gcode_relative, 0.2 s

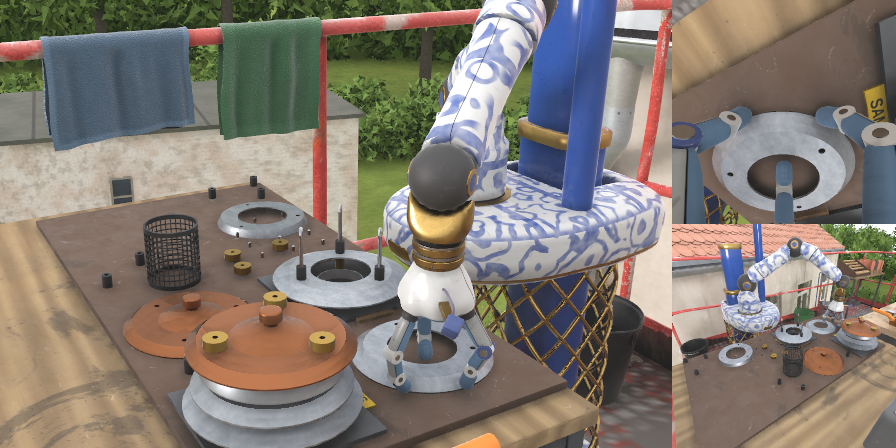R 420 397 835, -4 -4 -100, 57 -82 2, 69, tips 0 -43 147, 37 21 147, -37 22 147. Base. Camera 955 1092 1361, -46 -81 -36, -87 50 0

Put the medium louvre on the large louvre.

G91 G1 X0.4 Y0.3 Z-7.0 A0.0 B0.0 C0.0 S69.1
